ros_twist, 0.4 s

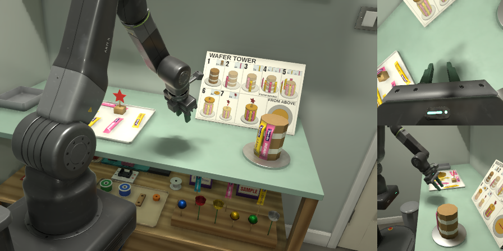R 567 -58 108, 52 5 -85, -27 -94 -22, 33. Base. Camera -304 -429 561, 82 33 -46, 41 -91 9

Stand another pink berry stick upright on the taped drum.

twist: {linear: {x: -0.009, y: 0.186, z: -0.017}, angular: {x: 0.11, y: 0.57, z: 0.42}}
gripper: {position: 0.033}
cmd_vel: {linear: {x: 0.000, y: 0.000}, angular: {z: 0.000}}
